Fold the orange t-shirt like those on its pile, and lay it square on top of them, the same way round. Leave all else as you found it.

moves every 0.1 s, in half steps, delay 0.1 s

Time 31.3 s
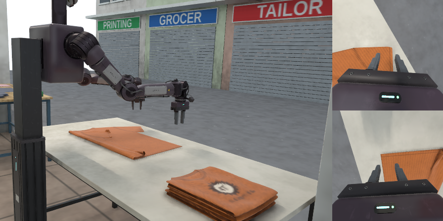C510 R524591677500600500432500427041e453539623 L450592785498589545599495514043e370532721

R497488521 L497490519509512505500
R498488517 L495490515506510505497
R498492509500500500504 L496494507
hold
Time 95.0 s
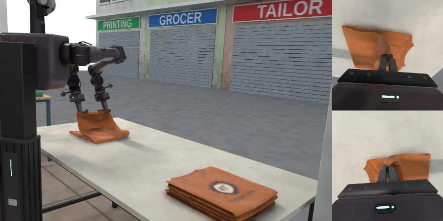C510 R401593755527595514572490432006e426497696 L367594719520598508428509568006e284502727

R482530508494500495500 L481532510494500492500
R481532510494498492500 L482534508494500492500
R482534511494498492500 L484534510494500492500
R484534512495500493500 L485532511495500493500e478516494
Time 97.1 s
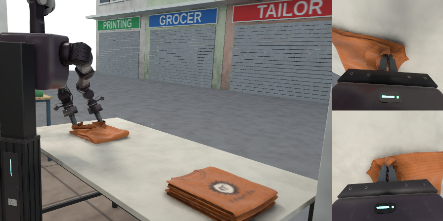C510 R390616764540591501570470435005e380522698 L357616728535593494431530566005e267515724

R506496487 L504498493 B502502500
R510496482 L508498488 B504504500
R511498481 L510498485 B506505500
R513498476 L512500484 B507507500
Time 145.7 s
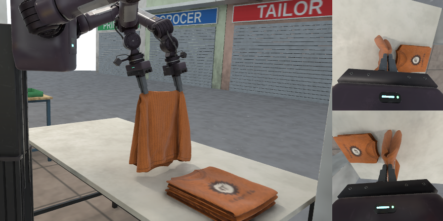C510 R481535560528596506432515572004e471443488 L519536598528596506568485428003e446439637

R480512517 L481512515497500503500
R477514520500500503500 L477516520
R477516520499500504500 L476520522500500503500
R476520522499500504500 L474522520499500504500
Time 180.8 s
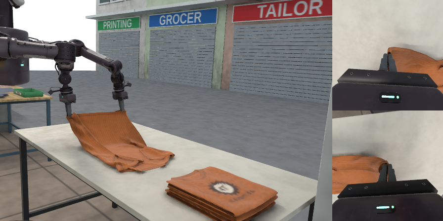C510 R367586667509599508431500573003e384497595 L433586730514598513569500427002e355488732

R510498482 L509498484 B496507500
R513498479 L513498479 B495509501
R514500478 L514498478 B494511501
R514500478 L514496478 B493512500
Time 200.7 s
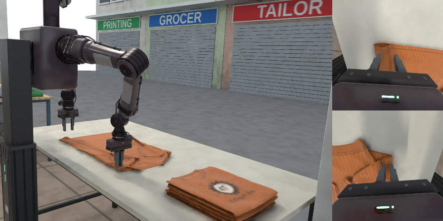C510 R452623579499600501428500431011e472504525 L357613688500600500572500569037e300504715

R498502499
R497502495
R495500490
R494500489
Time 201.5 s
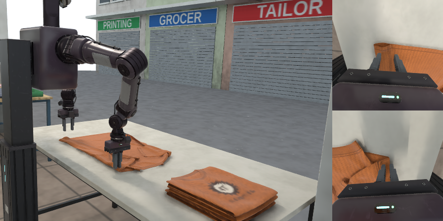C510 R451624577499600501428500431011e471503524 L357613688500600500572500569037e300504715

R492500485
R492502485
R492502485
R492500485
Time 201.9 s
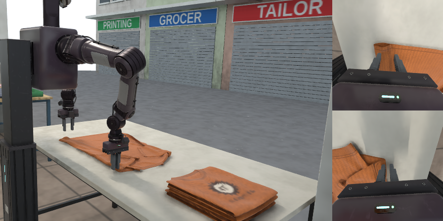C510 R449625573499600501428500431011e470503522 L357613688500600500572500569037e300504715

R493500486
R493502486
R492502488
R494502489
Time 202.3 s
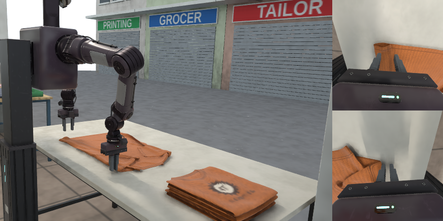C510 R448625571499600501428500431011e468502520 L357613688500600500572500569037e300504715

R494500489
R495500490
R495500493
hold
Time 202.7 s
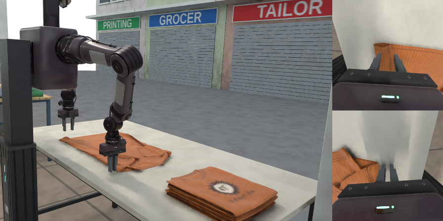C510 R447625569499600501428500431011e467501518 L357613688500600500572500569037e300504715

R498500499
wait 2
R499492504
R501486508501502498500
R504482511
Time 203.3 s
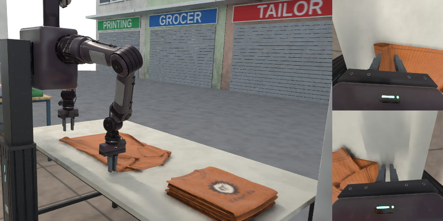C510 R447625569499600501428500431011e467501518 L357613688500600500572500569037e300504715

R505484512
R511490518
R513496522
R516500527
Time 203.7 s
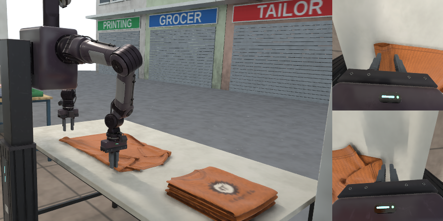C510 R448622572500600501427501432011e467501518 L357613688500600500572500569037e300504715

R516500530
R512500523
R508502515
R503508508
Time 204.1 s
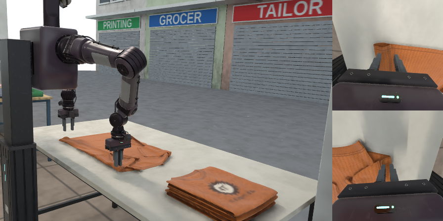C510 R452622578500600501427501432011e470503523 L358613688500600500572500569037e300504715

R500514506
R499516502
R500514500
hold
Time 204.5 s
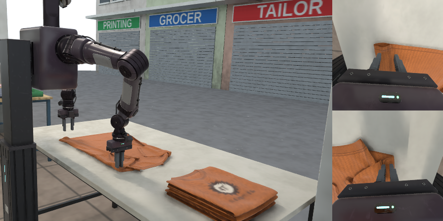C510 R453625580500600501427501432011e472505526 L357613688500600500572500569037e299504715

hold
R498500499
hold
hold
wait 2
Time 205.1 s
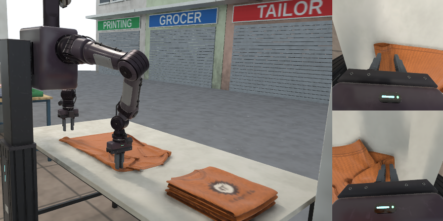C510 R453626580500600501427501432011e472505526 L357613688500600500572500569037e300504715

R498500499
R498502499
hold
R498502499
hold
R500502497
R497502495
R495502490
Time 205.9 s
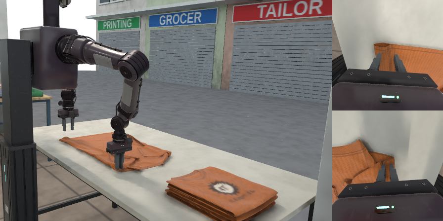C510 R453626580500600501427501432011e472505526 L357613688500600500572500569037e300504715

R495502488
R493502486
R492502485
R492502485
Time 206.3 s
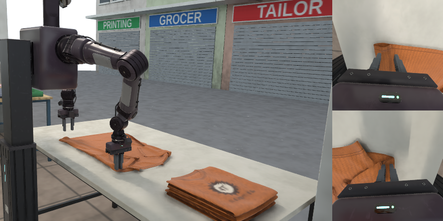C510 R452626578500600501427501432011e471505525 L357613688500600500572500569037e300504715

R490502484
R490502481
R490502481
R492502482
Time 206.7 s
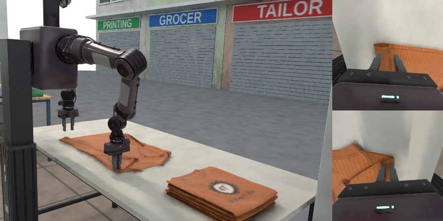C510 R450626575500600501427501432011e470504523 L357613688500600500572500569037e300504715

R492504482
R492502482
R492502482
R492504482
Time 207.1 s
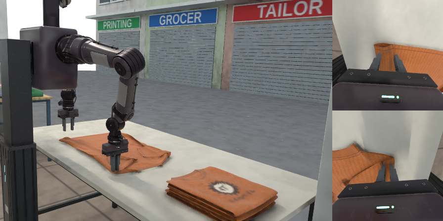C510 R449626573500600502427501432011e469503521 L357613688500600500572500569037e300504715

R492502485
R492502485
R493502486
R495502488
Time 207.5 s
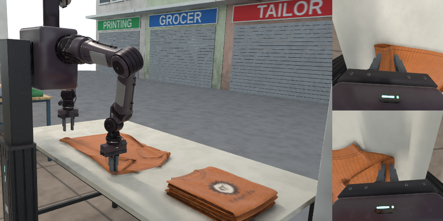C510 R448626570500600502427501432011e467502519 L357613688500600500572500569037e300504715

hold
hold
hold
hold
R498494496 L500500497
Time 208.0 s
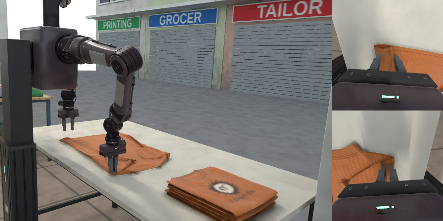C510 R447626569500600502427501432011e467502518 L357613688500600500572500569037e300504715

R498486499497498500500 L500502497
R500478500 L501502498
R500474506500500500505 L501502498
R501474508 L501504498
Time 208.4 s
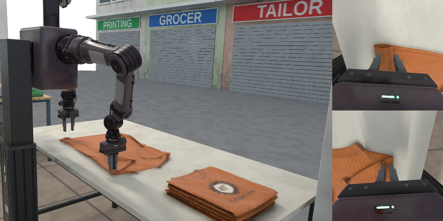C510 R447624569500600500428500431011e466501517 L358613688500600500572500569037e300504715

R502476513500500500510 L501504498
R510476528 L501504498
R517476541500500500515 L501504498500500500504
R522474554 L503504500
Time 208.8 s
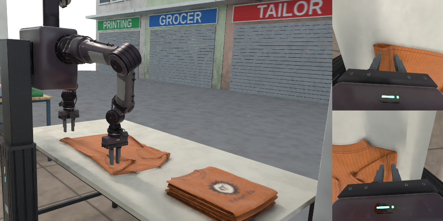C510 R449617574500600501427500431026e466500517 L359614688500600500572500569037e301505715

R524476561500500500505 L503502500
R526484562 L503502497
R525492559500500500505 L503502497
R525496554 L501504498
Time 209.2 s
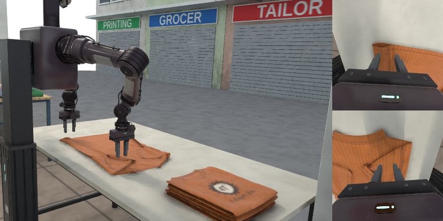C510 R455613587500600501427500431036e472503525 L360615687500600500572500569041e303505716

R522498548500500500505e525506554 L501504498
R520498544e522504548 L501502496
R521498540 L503502497
R519502536 L503502497
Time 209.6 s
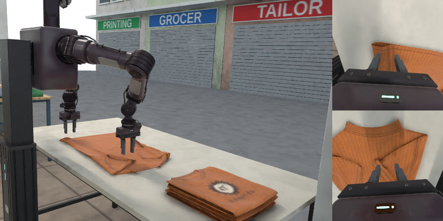C510 R461613598500600501427500431041e477504536 L360616687500600500572500569041e303506716

R516504533 L501502498
R513504527 L501502498
R512502523
R505502512
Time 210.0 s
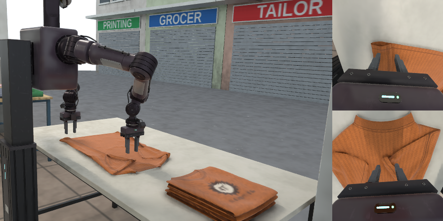C510 R465614605500600501427500431041e480506543 L361616687500600500572500569041e304507717

R500500503
hold
hold
hold
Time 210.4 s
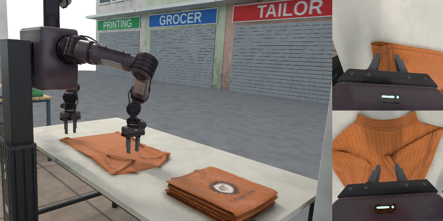C510 R465614606500600501427500431041e480507544 L361616687500600500572500569041e304507717

L498500499
R501500498
hold
R500500497
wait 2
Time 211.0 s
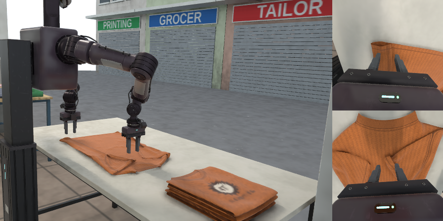C510 R465614606500600501427500431041e480507544 L361617687500600500572500569041e304507717

R498508496 L498506499
R498518493 L498514499
R498526493 L500520500
R497528495 L500522500
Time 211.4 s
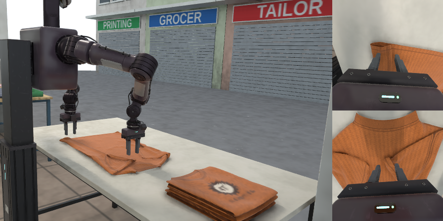C510 R465617605500600501427500431041e480507544 L361619687500600500572500569041e305507717

R497530495 L500522500
R495530493 L497522500
R495524493 L497518500
R497518495 L498514499
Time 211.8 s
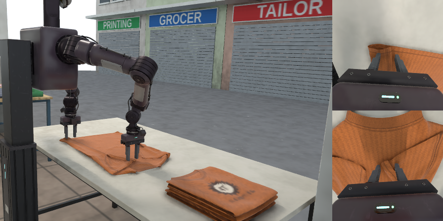C510 R465624604500600501427500431041e480510545 L361624687500600500572500569041e307510717

R498510496 L498508499
hold
R498500499
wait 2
R498500499 L498502499
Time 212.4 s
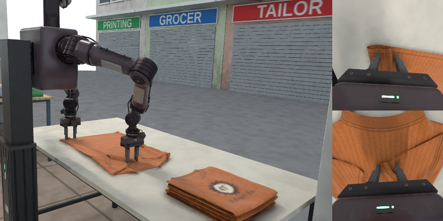C510 R464626604500600501427500431041e480511546 L361625687500600500572500569041e308511717

R498502499
R498504499 L498502499
R498504499 L500504500
R498504499
